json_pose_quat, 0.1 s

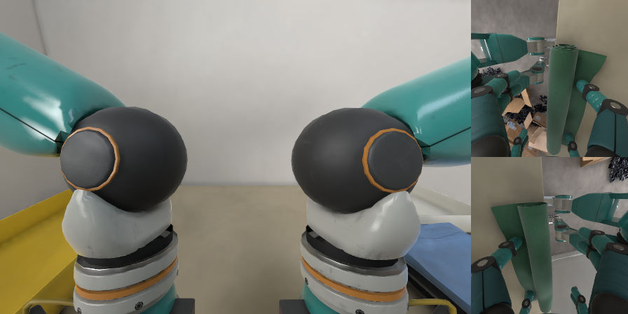R 252 -77 30, -27 0 -96, -96 -1 27, 90, tips 0 -54 145, 12 53 147, -12 53 147. L 252 71 31, -27 0 -96, 96 0 -27, 88, tips 0 52 146, 12 -53 146, -12 -53 147. Base. Head 0 14. Camera 201 0 288, 97 0 -25, 0 -100 0
{"right": {"position": [0.252, -0.077, 0.030], "rotation": [0.094, 0.706, -0.696, -0.096], "gripper": 0.090, "thumb": [0.000, -0.054, 0.145], "index": [0.012, 0.053, 0.147], "middle": [-0.012, 0.053, 0.147]}, "left": {"position": [0.252, 0.071, 0.031], "rotation": [0.095, -0.702, -0.699, 0.097], "gripper": 0.088, "thumb": [0.000, 0.052, 0.146], "index": [0.012, -0.053, 0.146], "middle": [-0.012, -0.053, 0.147]}, "base": [0.000, 0.000, 0.000], "head": [0.002, 0.250]}

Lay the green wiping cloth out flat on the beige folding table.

{"right": {"position": [0.246, -0.077, 0.029], "rotation": [0.097, 0.705, -0.696, -0.099], "gripper": 0.089, "thumb": [0.000, -0.053, 0.145], "index": [0.012, 0.054, 0.146], "middle": [-0.012, 0.054, 0.147]}, "left": {"position": [0.246, 0.071, 0.030], "rotation": [0.100, -0.701, -0.699, 0.101], "gripper": 0.089, "thumb": [0.000, 0.054, 0.146]}}
